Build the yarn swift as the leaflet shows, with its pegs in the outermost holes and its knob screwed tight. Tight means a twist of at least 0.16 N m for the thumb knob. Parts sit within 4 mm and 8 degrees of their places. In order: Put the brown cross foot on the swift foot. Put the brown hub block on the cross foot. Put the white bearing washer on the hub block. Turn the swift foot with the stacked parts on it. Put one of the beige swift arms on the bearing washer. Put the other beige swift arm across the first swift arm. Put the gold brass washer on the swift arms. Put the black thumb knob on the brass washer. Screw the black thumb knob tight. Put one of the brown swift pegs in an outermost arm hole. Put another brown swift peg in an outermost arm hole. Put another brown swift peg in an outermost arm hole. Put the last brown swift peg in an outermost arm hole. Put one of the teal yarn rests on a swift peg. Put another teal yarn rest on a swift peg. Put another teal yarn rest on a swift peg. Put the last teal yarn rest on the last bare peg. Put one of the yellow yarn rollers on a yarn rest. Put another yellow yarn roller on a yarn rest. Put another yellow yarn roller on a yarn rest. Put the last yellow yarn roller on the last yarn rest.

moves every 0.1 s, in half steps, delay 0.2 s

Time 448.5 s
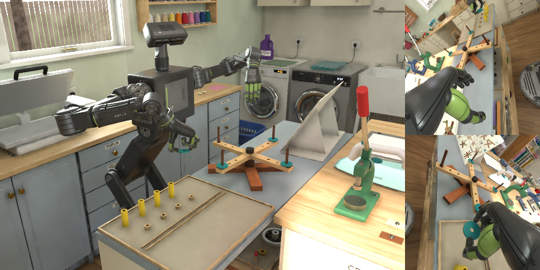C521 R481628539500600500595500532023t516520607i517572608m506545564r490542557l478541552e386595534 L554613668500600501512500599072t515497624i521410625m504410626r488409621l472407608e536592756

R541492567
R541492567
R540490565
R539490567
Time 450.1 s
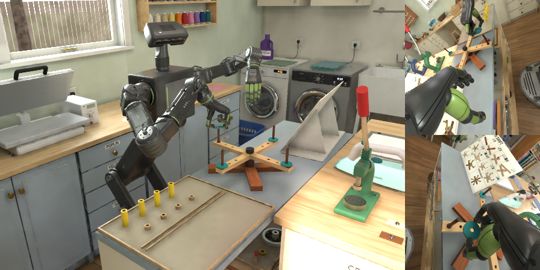C521 R515626594499600500595501532023t516520607i517572608m506545564r490542557l478541552e454614531 L555613668499600501512500599072t515497624i521410625m504410626r488409621l472407608e536592756

Rt501505498i500496499
hold
R496498501
hold
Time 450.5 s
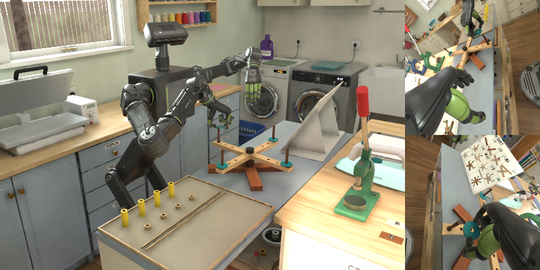C521 R516626595500600500595500531023t517520606i517573608m506545564r490542557l478541552e455614532 L555613668499600501512500599072t515497624i521410625m504410626r488409621l472407608e536592756

R497498505502500502500
R495498509506500501500
R495498509506500501500
R495498509506500501500
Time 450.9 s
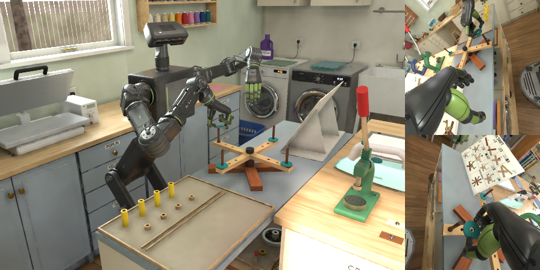C521 R516626596499600501595501531023t517521606i516573608m506545564r490542557l478541552e456615532 L555613668499600500512500599072t515497624i521410625m504410626r488409621l472407608e536592756

R495498509507500503500e500498498
R495498509507500503500
R495498509506500501500
R495500509508500501500
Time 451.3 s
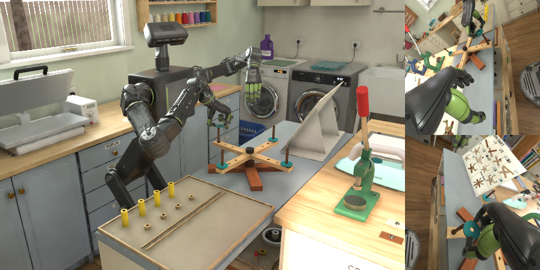C521 R516626598497600506595501531023t517521606i516573608m506545564r490542557l478541552e456615532 L555613668499600500512500599072t515497624i521410625m504410626r488409621l472407608e536592756

R495500509508500501500
R495498509506502501500
R493498509507500503500t499504499
R493500509507500503500
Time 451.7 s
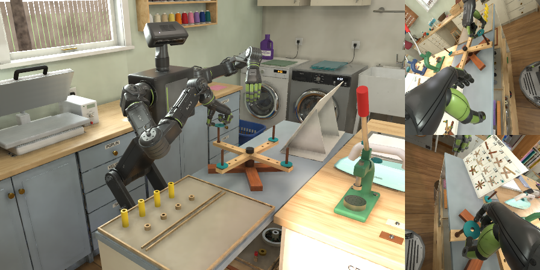C521 R515626600496599512595500531023t517521606i516573608m506545564r490542557l478541552e456616532 L555613668499600500512500599072t515497624i521410625m504410626r488409621l472407608e536592756

R495500509506500501500
R495500509506500501500
R497502507
R498502502
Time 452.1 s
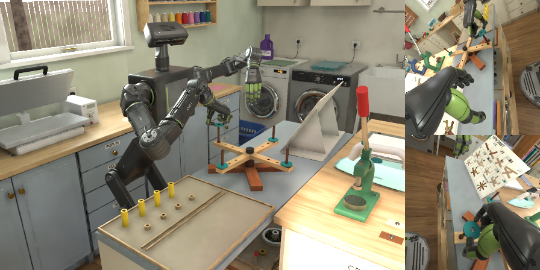C521 R515626603494598516595500531023t517521606i516573608m506545564r490542557l478541552e456617533 L555613668499600500512500599072t515497624i521410625m504410626r488409621l472407608e536592756

R498504500
hold
R496500499
hold
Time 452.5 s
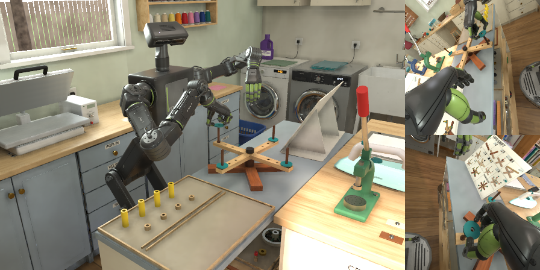C521 R515627604494598517595500531023t517521606i516573608m506545564r490542557l478541552e456618533 L555613668499600500512500599072t515497624i521410625m504410626r488409621l472407608e536592756

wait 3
R496500499
hold
R496498499
R496498499
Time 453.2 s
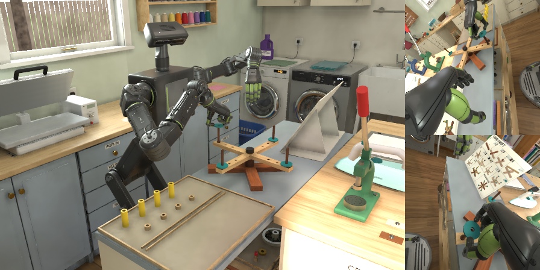C521 R515628603494598517595500531023t517521606i516573608m506545564r490542557l478541552e456619533 L555613668499600500512500599072t515497624i521410625m504410626r488409621l472407608e536592756

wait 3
R495498497
hold
R498500498
hold
